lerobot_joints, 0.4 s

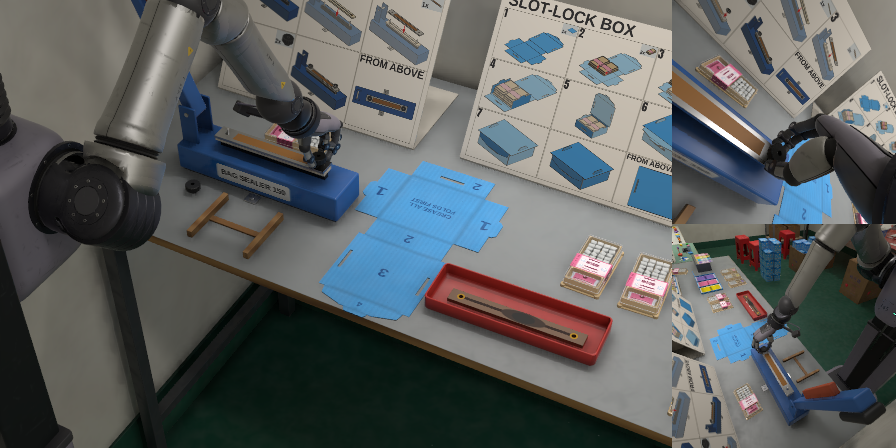R joints 134 -4 -4 108 3 10 8, 542 -170 94, 0 0 -100, 99 -17 0, 18, tips 13 23 104, 21 53 106, 5 54 105, -8 37 46. Torso joints 772. Camera -685 -938 1239, 64 38 -67, 49 -87 -3
{"j1.pos": 134.2, "j2.pos": -4.4, "j3.pos": -4.5, "j4.pos": 108.3, "j5.pos": 3.4, "j6.pos": 10.3, "j7.pos": 8.4, "grip.pos": 22, "thumb_x.pos": 12.8, "thumb_y.pos": 23.2, "thumb_z.pos": 104.1, "index_x.pos": 20.8, "index_y.pos": 53.5, "index_z.pos": 105.6, "middle_x.pos": 4.7, "middle_y.pos": 53.5, "middle_z.pos": 104.9, "ring_x.pos": -8.3, "ring_y.pos": 36.6, "ring_z.pos": 46.5, "t1.pos": 772.4}

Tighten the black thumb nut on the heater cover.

{"j1.pos": 134.0, "j2.pos": -9.8, "j3.pos": -6.2, "j4.pos": 108.0, "j5.pos": 9.1, "j6.pos": 9.1, "j7.pos": 11.8, "grip.pos": 3, "thumb_x.pos": 17.0, "thumb_y.pos": 45.8, "thumb_z.pos": 95.8, "index_x.pos": 18.4, "index_y.pos": 42.2, "index_z.pos": 101.4, "middle_x.pos": 4.5, "middle_y.pos": 45.4, "middle_z.pos": 101.7, "ring_x.pos": -8.2, "ring_y.pos": 36.2, "ring_z.pos": 46.8, "t1.pos": 772.6}
